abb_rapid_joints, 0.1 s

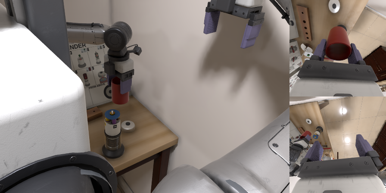R joints 98 6 -70 77 -87 112 -107, 527 39 508, 0 0 -100, 0 -100 0, 94. L joints 55 68 -61 121 77 -93 56, 421 343 254, 1 0 -100, 11 -99 0, 60. Torso joints 580. Base. Camera 29 -279 692, 53 65 -55, 79 -61 5
T_ROB_R: MoveAbsJ [97.7,5.6,-70.1,77.1,-86.8,111.7,-106.5], vmax, fine, tool0;
T_ROB_R: g_MoveTo 94.0;
T_ROB_L: MoveAbsJ [55.5,67.8,-61.3,121.0,77.0,-93.0,55.6], vmax, fine, tool0;
T_ROB_L: g_MoveTo 60.5;
Set_torso [580.2];
Set_base [0.0,0.0,0.0];

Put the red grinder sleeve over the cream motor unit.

T_ROB_R: MoveAbsJ [97.7,5.5,-70.1,77.0,-86.8,111.7,-106.6], vmax, fine, tool0;
T_ROB_L: MoveAbsJ [57.0,68.5,-62.1,129.7,79.0,-94.9,63.9], vmax, fine, tool0;
T_ROB_L: g_MoveTo 50.5;
Set_base [-0.1,0.0,0.0];
